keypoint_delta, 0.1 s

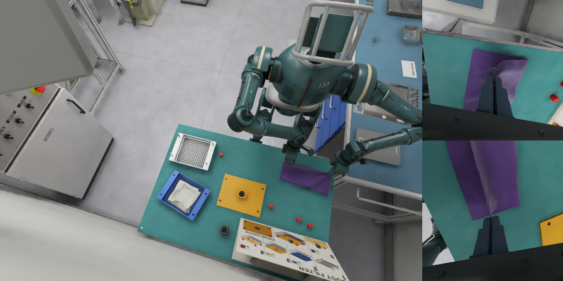R 337 1173 389, -1 96 -28, -31 -27 -91, 2. L 542 1176 322, -16 96 -24, -30 -28 -91, 2. Base. Camera 1251, -5 91 40, 100 5 0

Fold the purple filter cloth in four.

R505529520495497490498499498 L503528518499499499496497490
